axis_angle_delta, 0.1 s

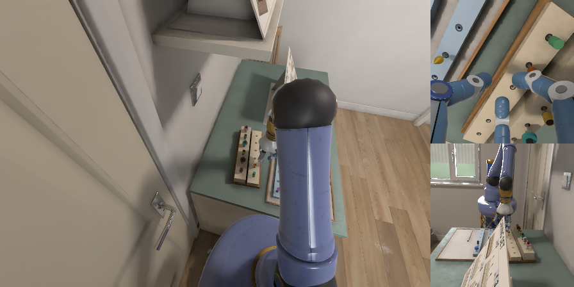R 492 84 97, 0 0 -100, -8 100 0, 27, tips 0 -22 147, 19 11 147, -18 11 147. Base. Camera 10 172 782, 57 17 -80, 28 -96 0

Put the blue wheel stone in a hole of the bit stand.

position: 3.5 -3.7 0.6; rotation: -0.01 0.00 -1.00 1.0; gripper: 3.1; thumb: 0.0 -0.2 0.0; index: 0.2 0.1 0.0; middle: -0.3 0.1 0.0
base: 0.0 0.0 0.0
